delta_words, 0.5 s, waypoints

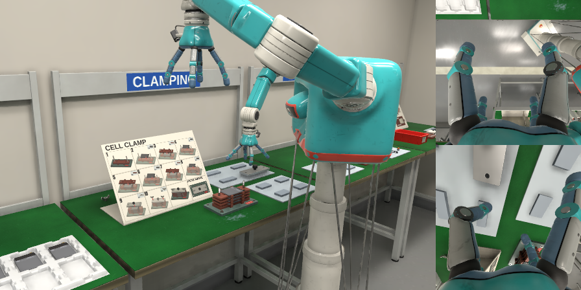R 148 500 1642, 0 100 0, 19 0 -98, 73, tips 0 -43 123, 96 0 108, 0 43 124, -96 0 108. L -50 77 908, 0 100 0, 7 0 100, 126, tips 0 73 123, 73 0 123, 0 -73 123, -73 0 123. Base. Camera 614, 0 25 97, 100 -2 0

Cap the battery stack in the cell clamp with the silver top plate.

R right 48 down 35 away 127 cw 14 open 1t500500500i500500500m500500500r500500501 L tipaway 0 B500500500
